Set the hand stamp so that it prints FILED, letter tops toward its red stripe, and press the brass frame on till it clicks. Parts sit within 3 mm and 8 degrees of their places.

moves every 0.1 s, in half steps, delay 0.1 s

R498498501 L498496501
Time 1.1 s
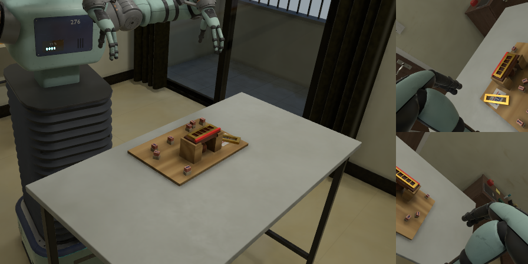C530 R443599532499600500557501418081t513490603i518589604m503589605e384543493 L519602576499600499444500583081t513510603i518411604m503411605e504592661

Lm500501500
Li498500500m500516499
R496496499 Li496500500m500537488
Li496500500m501548468
Li497500500m502537463
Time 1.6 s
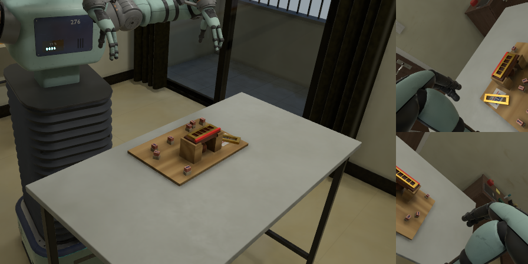C530 R443598532499600500557501418081t513490603i518589604m503589605e384543493 L519602576499600500444500583069t513510603i515411604m504446594e504592661

Lm501517472
Lm501504487
Lm500502494
Lm500500496
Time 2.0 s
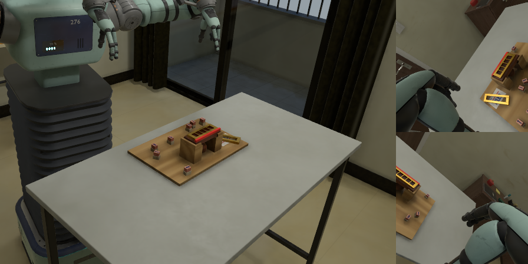C530 R443598532499600500557501418081t513490603i518589604m503589605e384543493 L519602576499600500444500583061t513511603i513411604m505463565e504592661

Lm500500497e505510495
Le510522486
Re500506498 Le513532480
Le514536477
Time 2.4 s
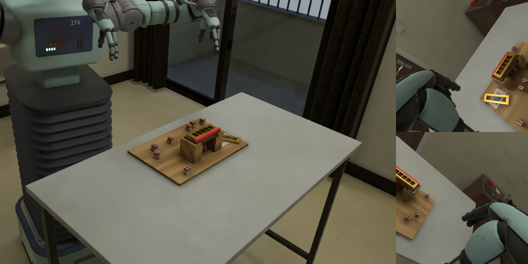C530 R443599532499600500557501418081t513490603i518589604m503589605e384544493 L519603576499600500444500583061t513511603i513411604m505463563e505596659

R498496501 L497502497t500495501i500505501e510532482
L493516496t500489501i500510501
L492534482t500488501i500512501
L492550455500498500500t500487500i500513500
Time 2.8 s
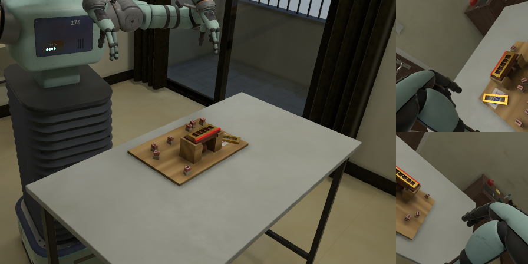C530 R443598532499600500557500418081t513490603i518589604m503589605e384543493 L519607574499600500443500582047t513501605i513421605m505463563e507601656

L491560434t500488500i500513500e518500465
L489560417498496500500t500488500i500513500e528490453
L487556408498496500500t500487500i500512500e534478436
L485554406498496500500t500489500i500512500e537496422
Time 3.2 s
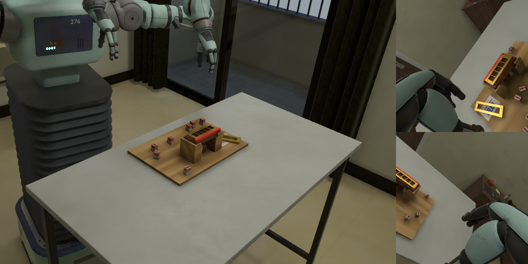C530 R443599532499600500557501418081t513490603i518589604m503589605e384543493 L517621557499600501441499581025t513487605i513436605m505463563e513597646

L486548404496496499500t500491500i500505500e533530405
L485546400496496499500t500498500i500505500e525560393
L483544399t500497500e514566390
L482546401498496500500t500498499i500503499e501568389
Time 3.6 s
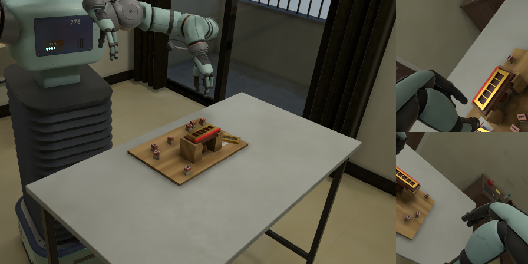C530 R443599532499600500557500418081t513490603i518589604m503589605e384543493 L514632535499600500439499579015t513480605i513443605m505464562e518607623

L483546399t501488497i501512497m500500498
L485544400499496498500t500499500i500501500m500499500
L484546404497496497500t501492498i501507498m500500499
L483550406496496499500t499504501i499494501m500500501
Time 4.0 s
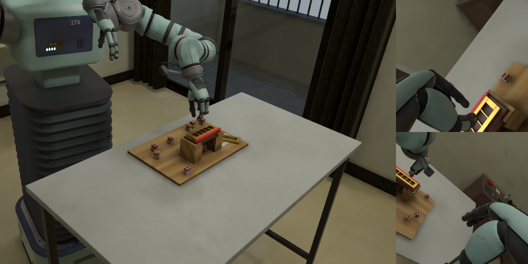C530 R443598532499600500557501418081t513490603i518589604m503589605e384543493 L512643513499600501436499577006t513474604i514449604m505463562e515618601

L485552408498496500500i499495501
L484554412498496500500
L486554427
L492552449497498497500
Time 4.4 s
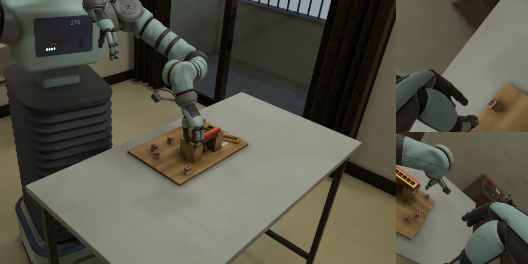C530 R443599532499600500557501418081t513490603i518589604m503589605e384543493 L509655494499600501435499576011t513477604i513444605m505463562e507625584

L494544472
L496530491
L498516500
hold
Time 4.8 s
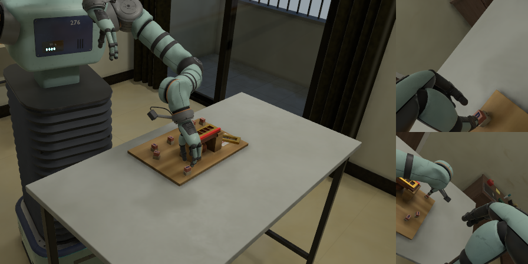C530 R443598532499600500557501418081t513490603i518589604m503589605e384543493 L508663490500600500434500575011t513478604i513444605m505463562e504628582

hold
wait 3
L498494501
L496492501
hold
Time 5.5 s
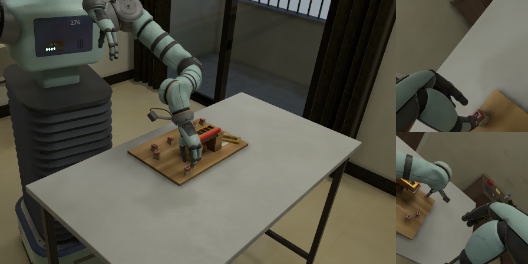C530 R443598532499600500557501418081t513490603i518589604m503589605e384543493 L508663490500600499434500575011t513478604i513444605m505463562e504628582

L498496501
hold
L498498501
L500504502500496500500
L499512504502494500500
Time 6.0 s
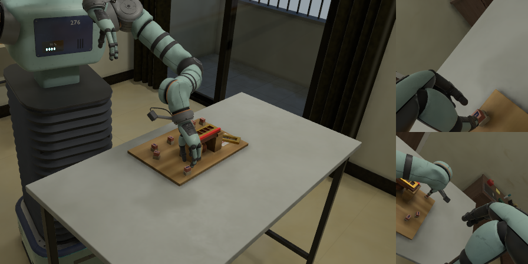C530 R443598532499600500557501418081t513490603i518589604m503589605e384543493 L508663491500600499433500574011t513478604i513444605m505463562e504628582

L499518504
L498518501t500498500i500502500
L498514501t500496500i500504500
L498508501i500504500
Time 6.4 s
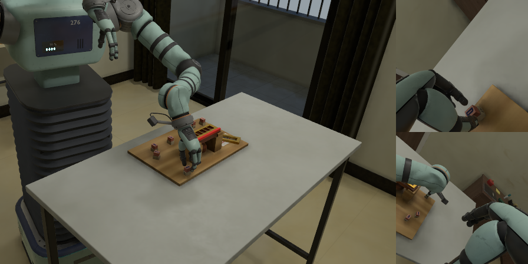C530 R443598532499600500557501418081t513490603i518589604m503589605e384543493 L509668491499600500432499573009t513476604i513446605m505463562e503630582

L498504500t500496500i500505500
Lt500497500i500505500
L498496501t500497500
Lt500501500i500501500
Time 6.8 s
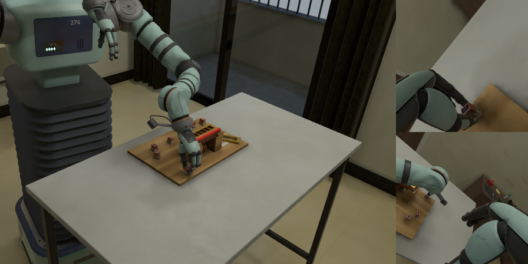C530 R443598532499600500557501418081t513490603i518589604m503589605e384543493 L509668491499600500432499573004t513473604i513450606m505463562e503630582

Lt501496499i501504498m500500499
L498486501t501492498i502508497m500500497
L498474501t501489497i502510497
L499454504500504500500m500500497
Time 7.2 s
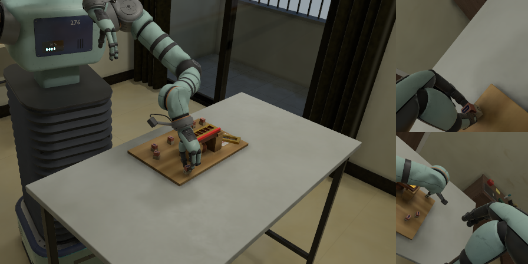C530 R443598532499600500557501418081t513490603i518589604m503589605e384543493 L509666491499600500432500573002t513472604i514452605m505463560e504629582

L502432509500510502500t501490497m500500497
L512416526501528506500t501490497i501510497
L522412546502550511500m500500497
L527422562505566515500i501510496
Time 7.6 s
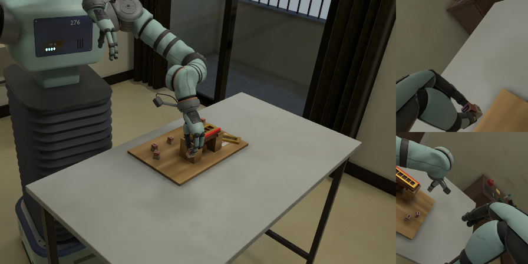C530 R443598532499600500557501418081t513490603i518589604m503589605e384543493 L511650496495600501449497586002t513472604i514452606m505463557e510622589

L530438567507574516500
L531456567508578516500m500500498
L530470567511580515500
L528480564513578513500
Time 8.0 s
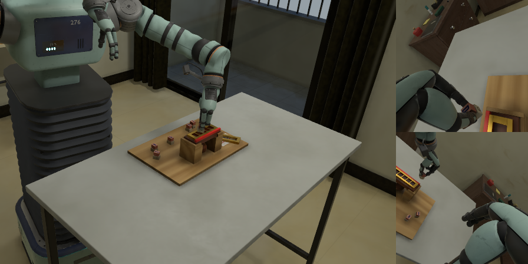C530 R443598532499600500557501418081t513490603i518589604m503589605e384543493 L518640511488599512506488599002t513472604i513452605m505463555e516614599

L526488564514576511500t501489497m500499498
L524494557512568509500
L518504547511556505500
L513516534510540502500
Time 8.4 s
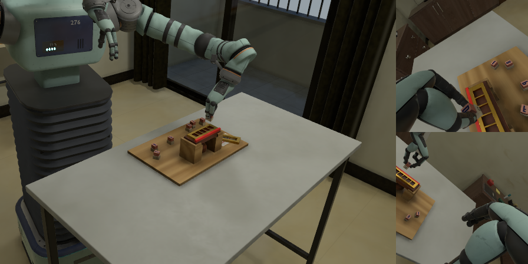C530 R443598532499600500557501418081t513490603i518589604m503589605e384543493 L523640524492596526554482583003t513472604i513452605m505462553e517610598

L507526522508524502500
L502526511504512501500
L497518503
L496508501
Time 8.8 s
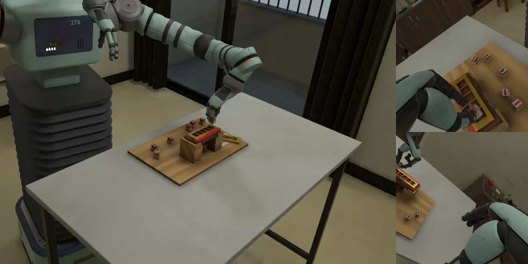C530 R443599532499600500557501418081t513490603i518589604m503589605e384543493 L524645527494595530563480575003t513472604i513452605m505462553e517611597

hold
hold
L494504501507504496500
L491510502512506493500
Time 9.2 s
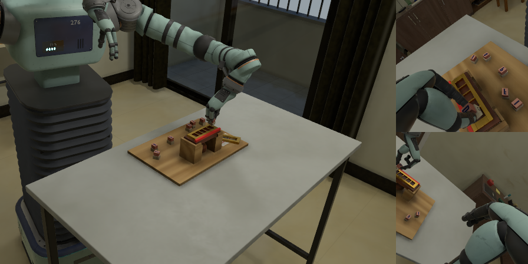C530 R443598532499600500557501418081t513490603i518589604m503589605e384543493 L524647527496595532564478574003t513472604i513452605m505462553e516611596

L492508500
L496504499
L497502497500500498500
L497500495
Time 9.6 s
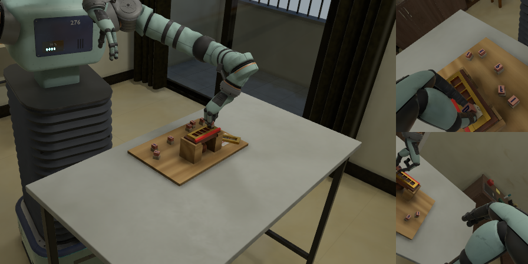C530 R443598532499600500557501418081t513490603i518589604m503589605e384543493 L524649527499594535564474572003t513472604i513452605m505462553e516612594

L497498495496500499500
L499498498490500500500e495516503
L499498506479500501500
L497502512469500503500
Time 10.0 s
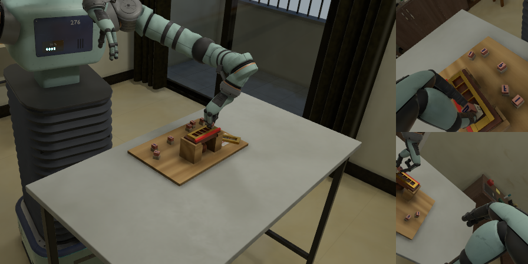C530 R443598532499600500557501418081t513490603i518589604m503589605e384543493 L524649526498596527564480574003t513472604i513452605m505462553e516615597

L499504514464500504500
L499502514465500502500
L497502512471500501500
L498502510477500503500
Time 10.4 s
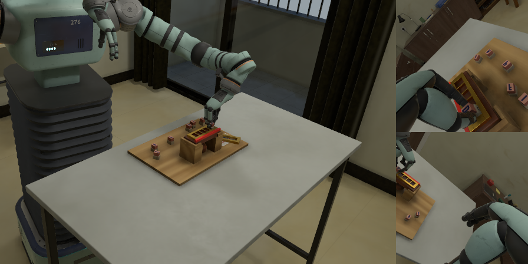C530 R443598532499600500557501418081t513490603i518589604m503589605e384543493 L524650528497600502564501577003t513472604i513452605m505462553e514623608

L499500506487500501500
hold
hold
L498498501500500500500
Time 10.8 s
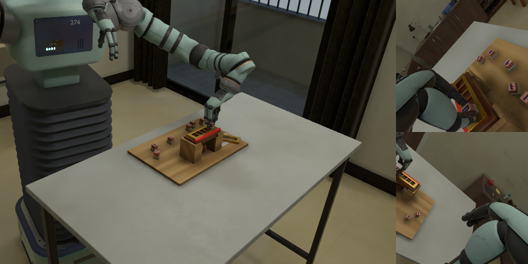C530 R443598532499600500557501418081t513490603i518589604m503589605e384543493 L524651528496600496564505576003t513472604i513452605m505462553e513625611

Lt501492498i501507498
Lt500497499i500502499
L498496501t500501500i500499500
Lt500502500
L496496499t500502500i500499500
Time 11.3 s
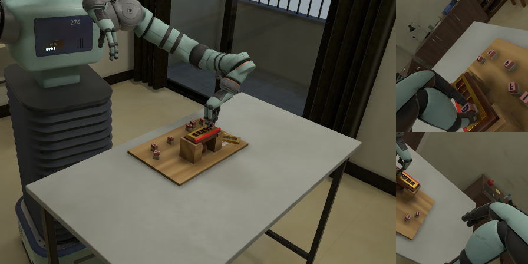C530 R443598532499600500557501418081t513490603i518589604m503589605e384543493 L524651529496600496564506576004t513472604i513450605m505462553e513625611

Lt500503500i500498500
Lt500504500i499495500m500500501
Lm500499503
L498496501m500500504
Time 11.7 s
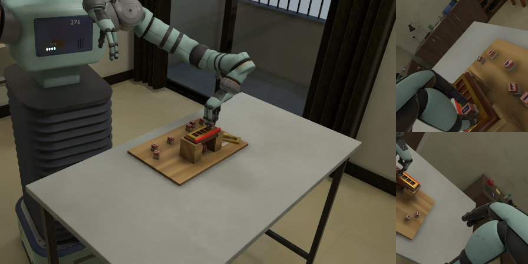C530 R443598532499600500557501418081t513490603i518589604m503589605e384543493 L524651528496600496564505576009t512476604i513447605m505462553e513625611

L498494501i500498500m500501506
L496482501t500502500i500498500m500501504
L492468498500494500500m500500503
L478466491500470500500m500500502
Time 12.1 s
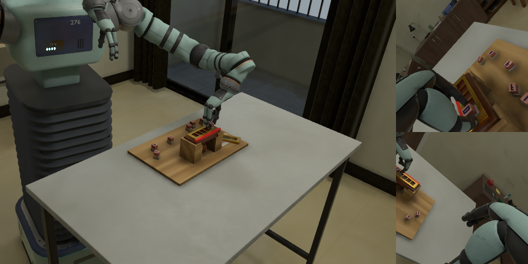C530 R443598532499600500557501418081t513490603i518589604m503589605e384543493 L524648528496600496564506577012t512478604i513443605m505463559e514623611

L459470482502446499500e496508524
L448484477502430499500m500500502e493514523
L442498474500422500500e492514515
L439506473500420500500e492514498
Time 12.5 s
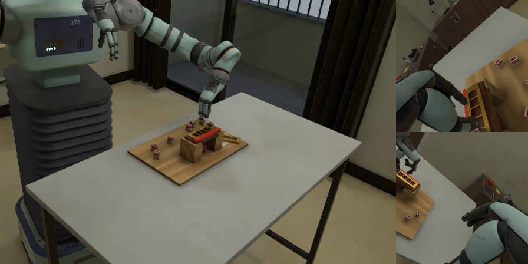C530 R443598532499600500557501418081t513490603i518589604m503589605e384543493 L515644524499600497525503597014t512479604i513442606m505463561e513625616

L439512473502420500500m500500501e493516478
L439516471502418500500e491520453
L439520471502418500500m500501501e483526432
L439520471502418500500e475530416
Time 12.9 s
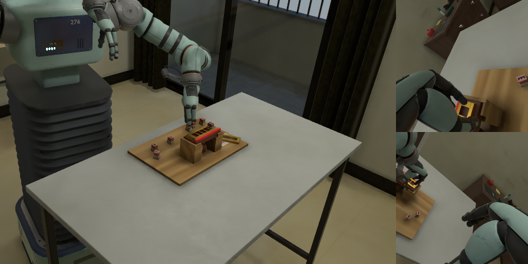C530 R443599532499600500557501418081t513490603i518589604m503589605e384543493 L503648518500600499465501594014t512479604i513442606m505463562e511629607

L441522472500418500500e461532404
L443526472500420500500e447538401
L444530475502424500500
L452534478502434500500
